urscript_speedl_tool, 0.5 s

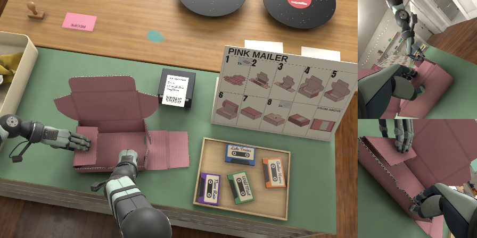R -157 1043 267, 0 100 -6, -4 6 100, 0, tips 13 32 105, 18 43 105, 3 44 105, -11 43 102. L -333 1029 325, 33 94 -3, -94 34 7, 40, tips 14 -35 101, 16 -87 105, 4 -88 107, -11 -90 102. Base. Camera 1100, 1 92 38, 100 -1 0

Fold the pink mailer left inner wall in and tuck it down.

speedl(in_tool([0.002, 0.002, 0.002, 0.05, 0.00, 0.00]), a=5) # right
rq_move(255) # right
set_thumb([0.000, 0.000, 0.000]) # right
set_index([0.000, 0.000, 0.000]) # right
set_middle([0.000, 0.000, 0.000]) # right
set_ring([0.000, 0.000, 0.000]) # right
speedl(in_tool([-0.001, -0.005, 0.013, 0.13, -0.06, -0.15]), a=5) # left
rq_move(119) # left
set_thumb([-0.001, 0.011, 0.009]) # left
set_index([0.000, 0.000, 0.000]) # left
set_middle([0.000, 0.000, 0.000]) # left
set_ring([0.000, 0.000, 0.000]) # left
set_base([0.000, 0.000, 0.000])
